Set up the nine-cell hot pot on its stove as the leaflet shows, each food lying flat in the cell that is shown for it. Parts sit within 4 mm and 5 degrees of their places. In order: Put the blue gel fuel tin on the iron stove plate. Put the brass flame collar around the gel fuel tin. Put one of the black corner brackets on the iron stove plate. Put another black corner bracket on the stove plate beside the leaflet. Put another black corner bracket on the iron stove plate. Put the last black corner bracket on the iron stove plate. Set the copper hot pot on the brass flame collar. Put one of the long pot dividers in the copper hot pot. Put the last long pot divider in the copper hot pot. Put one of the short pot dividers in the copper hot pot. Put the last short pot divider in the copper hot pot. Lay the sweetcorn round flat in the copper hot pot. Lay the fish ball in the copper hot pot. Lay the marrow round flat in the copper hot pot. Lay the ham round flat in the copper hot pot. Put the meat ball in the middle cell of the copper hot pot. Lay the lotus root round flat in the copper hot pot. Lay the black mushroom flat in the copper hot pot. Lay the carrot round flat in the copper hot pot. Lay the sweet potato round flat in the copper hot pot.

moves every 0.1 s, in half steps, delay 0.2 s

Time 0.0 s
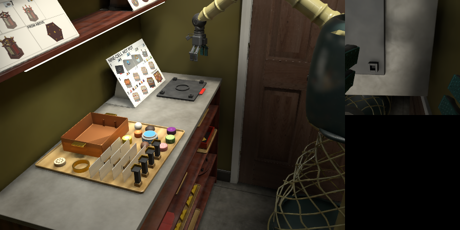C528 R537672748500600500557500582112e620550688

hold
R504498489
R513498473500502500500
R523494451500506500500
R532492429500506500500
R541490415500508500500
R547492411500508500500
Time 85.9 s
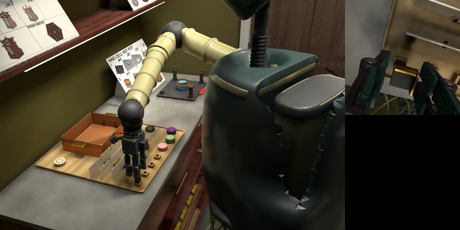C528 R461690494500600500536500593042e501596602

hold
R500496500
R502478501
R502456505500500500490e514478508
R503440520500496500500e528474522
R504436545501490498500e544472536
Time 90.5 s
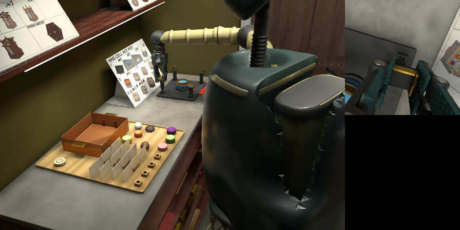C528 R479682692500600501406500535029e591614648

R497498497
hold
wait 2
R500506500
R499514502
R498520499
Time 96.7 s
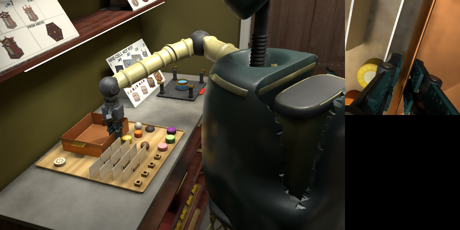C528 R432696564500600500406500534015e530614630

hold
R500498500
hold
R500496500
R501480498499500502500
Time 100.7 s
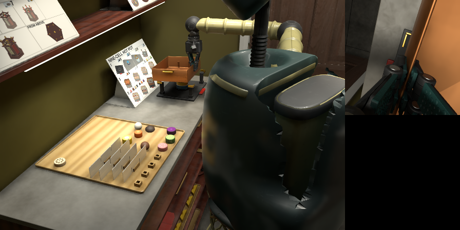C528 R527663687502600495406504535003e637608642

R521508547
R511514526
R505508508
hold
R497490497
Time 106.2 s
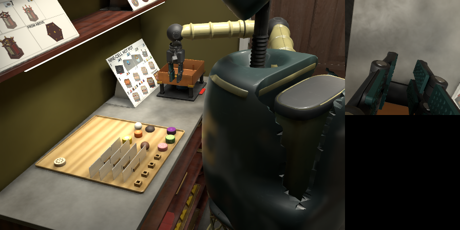C528 R499664645498600502407497536026e622605645

R440512410e427492506
R439514410e423494504
R439514408e418498502
R441514408e415498499
R439514408e410496495
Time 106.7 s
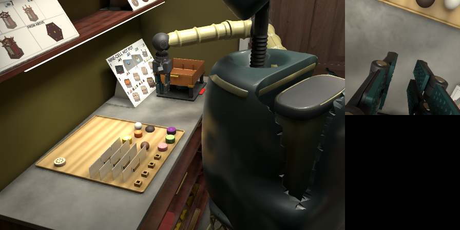C528 R482667620499600501407498536026e602603647

R439514408498502499500e409492491
R441514408e408496488
R443514409e411502487
R445512410e412502483
R445510410e412500479
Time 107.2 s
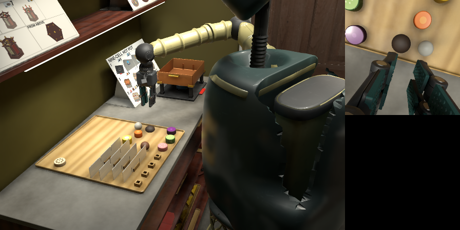C528 R466671594499600501407499537026e577602645

R444510407e408500473
R443512405e403502467
R441514404e403504462
R440514406498500499500e401502455
R442514407e405504452
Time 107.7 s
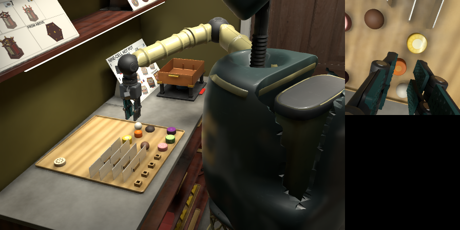C528 R450675569499600501407499537026e551602638

R443514409e410506450
R444514412e415508448
R447516415e421512448
R453526422500500500500e429518451
R461536434e438522455
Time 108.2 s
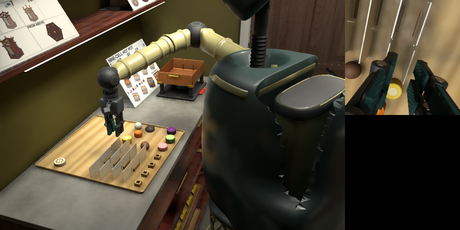C528 R434679544500600500407500537026e525603625

R474540456e458524469
R487536478
R496520494
hold
hold
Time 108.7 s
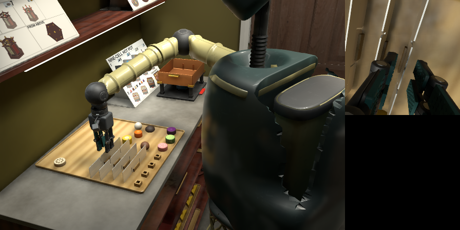C528 R427688531501600501407501537026e510608614

hold
hold
hold
R501500503
hold
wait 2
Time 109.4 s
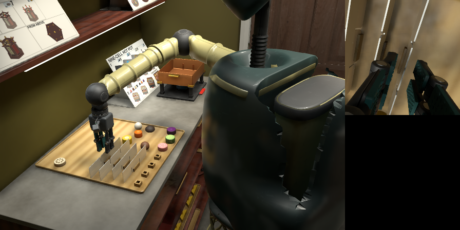C528 R427689531500600500407500537026e510608614

R498518499
R498536499e497522501
R497544501e496532500
R499542502
R500530500
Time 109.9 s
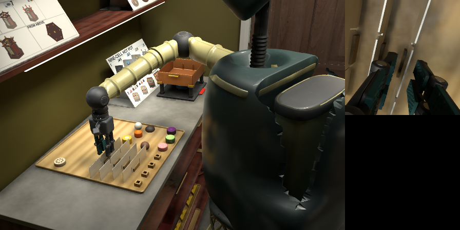C528 R426694531501600500407501537026e510611614

R501516498
R500506500
hold
R500500500500502500474
hold
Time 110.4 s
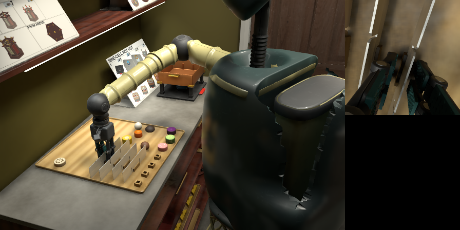C528 R426699532501600500407500537026e509614614

hold
hold
R500498500
hold
R500496500
R502478501
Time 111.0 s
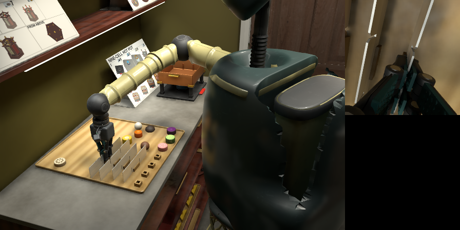C528 R426699532501600500407500538002e509614614

R502456505e512482509
R509440521e523474518
R517434539e537466527
R526440561e555468541
R533454575498498499500e565476547
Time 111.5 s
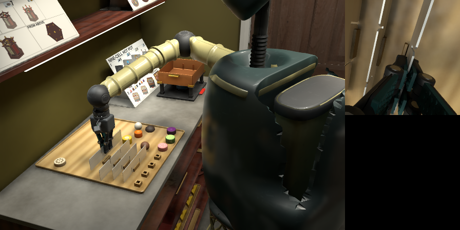C528 R428690535500600500407500538002e512610616

R537466587e573484550
R538472596e577488549
R540478597e579488546
R540480597e578488541
R540480595e579494539
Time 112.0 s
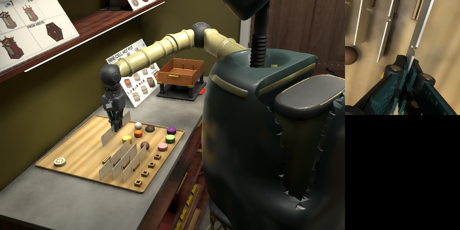C528 R437679558500600499407500537002e530604628

R542478596e579492535
R542478596e578492530
R540476597e579496529
R539474599e575492523
R539474599e574492520
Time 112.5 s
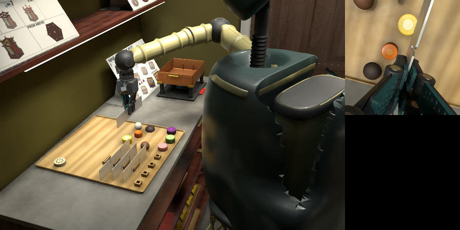C528 R449673585500600499407500537002e553602639

R541476599e573496517
R541476598e571494515
R541476598e564500512
R540478597e563498509
R540480597503498499500e559500508
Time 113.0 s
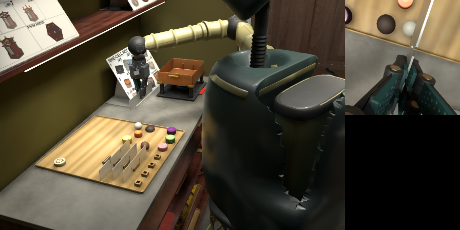C528 R460666612500600499407500537002e574601645

R540480595e554500506
R542480596e554498504
R541480598e551500502
R540478597e544502502
R540476597e540500501
